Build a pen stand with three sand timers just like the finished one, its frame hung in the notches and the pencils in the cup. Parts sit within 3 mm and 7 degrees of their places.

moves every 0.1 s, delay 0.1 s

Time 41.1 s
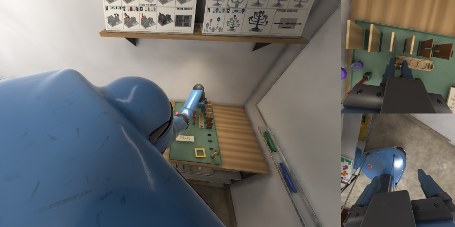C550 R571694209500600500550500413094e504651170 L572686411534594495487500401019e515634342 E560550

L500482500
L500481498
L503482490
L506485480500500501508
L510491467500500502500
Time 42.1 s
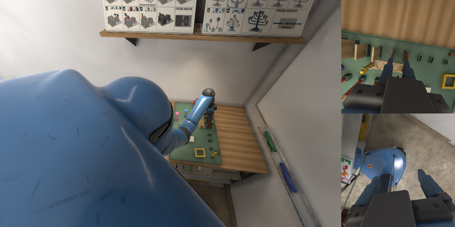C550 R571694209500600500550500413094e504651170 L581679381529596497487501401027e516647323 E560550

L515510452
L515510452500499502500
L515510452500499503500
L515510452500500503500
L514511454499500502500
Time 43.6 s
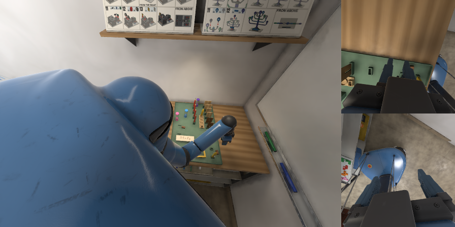C550 R570694210499600500550500413094e502651170 L593688339521598497488500401027e514654302 E560550

B472522500
B468526500
B468526499
B471522499
B479516500
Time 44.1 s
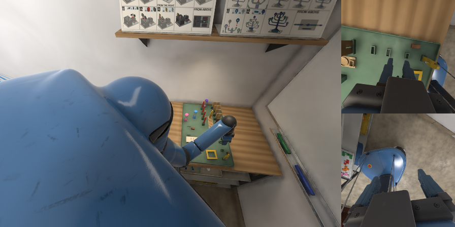C550 R572693209500600500550500413094e506651169 L595688339522597497488500401027e517654301 E560550

B490508500
hold
hold
hold
hold
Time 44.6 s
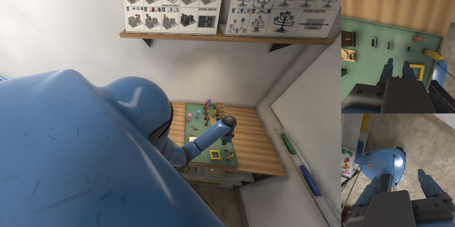C550 R571694209500600500550500413094e503651170 L593688339521598497488500401027e514654302 E560550

hold
E500496
E500479
E500455
E500440
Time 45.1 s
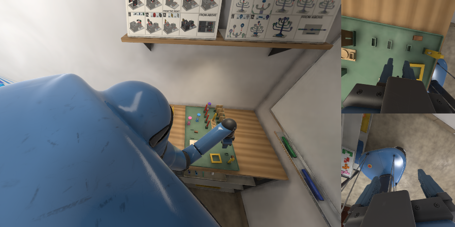C546 R571695209500600500550500413094e504652169 L594689339522598497488500401027e515656301 E560546

E500447
hold
hold
hold
hold
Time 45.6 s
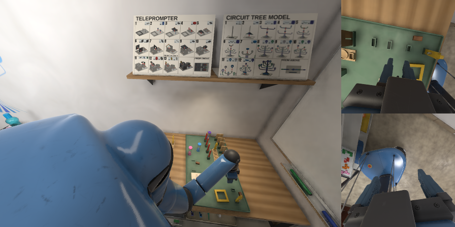C535 R571699208500600500550500413094e504656169 L594693338522598497488500401027e515659300 E560535

hold
hold
hold
R500497500 L500497500
R500491500e500491500 L500491500e500491500
R500485500e500483500 L500484500e500483500
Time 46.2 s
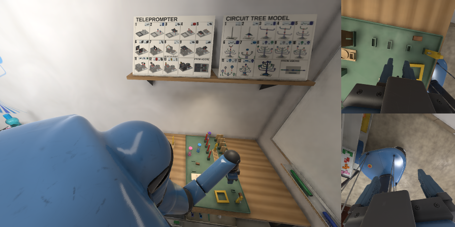C535 R571698208500600500550500413094e504656169 L594692338522598497488500401027e515659300 E560535

R500482500e499480500 L500482500e499480500
R499486500e500485500 L499486500e499485500
R500493500e500492500 L500493500e500492500
R500498500
hold
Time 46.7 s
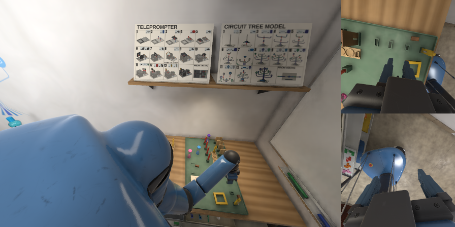C535 R571699208500600500550500413094e504656169 L594693338522598497488500401027e515659300 E560535

L500499500
hold
L500499498
L502498490
L505497480500500501500
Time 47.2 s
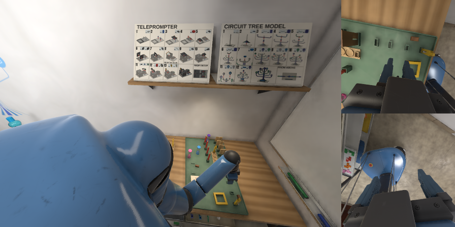C535 R571699208500600500550500413094e504656168 L594693335521598497488500401027e515659300 E560535

L508495470500500502500
L510493463500499502500
L510494462500499502500
L509498466500500502500
L507503475
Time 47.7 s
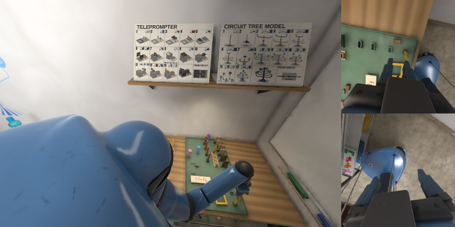C535 R571699208500600500550500413094e504656169 L599690318518598498489500401027e517660294 E560535

L504506485
L502505493
L501502498500500500500
hold
hold
hold
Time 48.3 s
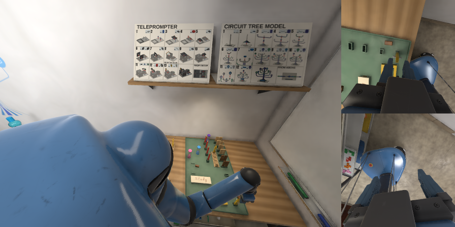C535 R571699208500600500550500413094e504656169 L600692314518598498489500401027e517660293 E560535

hold
L500509501
L500518501
L500518501
L500514500
L500508500
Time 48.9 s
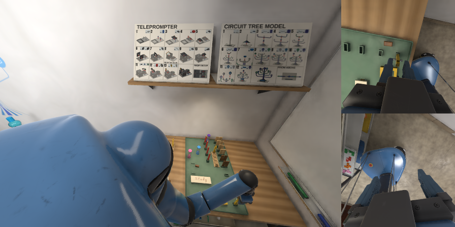C535 R571699208500600500550500413094e504656169 L600700314517598498489500401027e516660292 E560535

hold
hold
L500500500500500500474
hold
hold
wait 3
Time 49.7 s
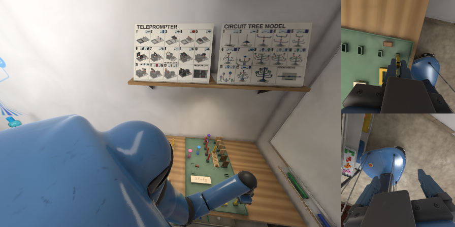C535 R571699208500600500550500413094e504656169 L600700314517598498489500401008e516661292 E560535

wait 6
L500499499
hold
hold
hold
L500490500
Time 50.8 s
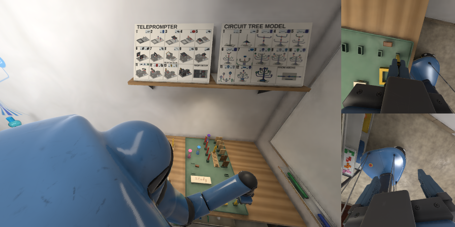C535 R571699208500600500550500413094e504656169 L600700314517598498489500401008e516660292 E560535

L500481502
L499479510
L497482520
L496487533
L494492544500501501500
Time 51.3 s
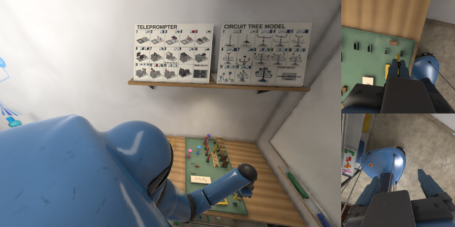C535 R571699208500600500550500413094e504656169 L599691323518598498489500401008e519659296 E560535

L493496549
L493497550
L493498550
L493499550501501500500
L494499550
